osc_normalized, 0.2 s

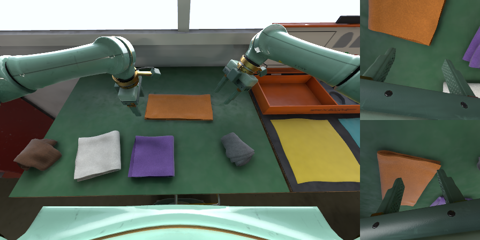R 535 -170 892, -13 40 -91, -89 -45 -7, 57. L 494 156 891, 11 0 -99, -99 -1 -11, 79. Base. Head 0 57. Camera 170 0 1279, 54 0 -84, 0 -100 0

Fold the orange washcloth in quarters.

[0.000, 0.000, 0.000, -0.005, 0.000, 0.001, 0.06, 0.000, 0.000, 0.000, 0.000, 0.000, 0.000, -0.44, 0.000, 0.000, 0.000, 0.000, 0.000]
